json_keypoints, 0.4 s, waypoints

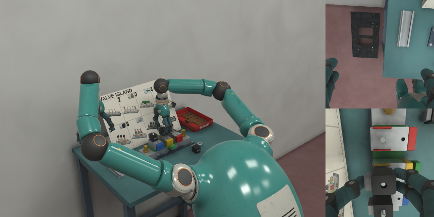R 535 -38 110, 0 1 -100, -100 -4 0, 40, tips 0 -29 146, 12 28 147, -12 28 147. L 470 346 261, 0 0 -100, 0 -100 0, 126, tips 0 75 145, 12 -74 147, -12 -74 147. Base. Camera -750 920 1007, 72 -54 -44, -61 -79 -3
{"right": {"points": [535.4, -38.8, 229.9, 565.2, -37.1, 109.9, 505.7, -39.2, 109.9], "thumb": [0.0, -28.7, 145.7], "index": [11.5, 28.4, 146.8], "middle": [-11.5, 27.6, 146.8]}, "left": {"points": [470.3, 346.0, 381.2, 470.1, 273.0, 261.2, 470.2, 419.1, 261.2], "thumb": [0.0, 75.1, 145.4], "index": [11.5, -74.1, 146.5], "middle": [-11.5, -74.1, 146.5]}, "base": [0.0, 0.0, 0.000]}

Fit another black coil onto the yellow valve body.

{"right": {"points": [535.5, -38.8, 220.3, 557.9, -37.4, 100.3, 513.1, -38.9, 100.3], "thumb": [0.0, -11.9, 140.8], "index": [11.5, 15.8, 143.9], "middle": [-11.5, 13.9, 143.1]}, "left": {"points": [470.2, 346.1, 381.2, 470.0, 273.0, 261.2, 470.1, 419.1, 261.2]}, "base": [0.1, 0.0, 0.000]}
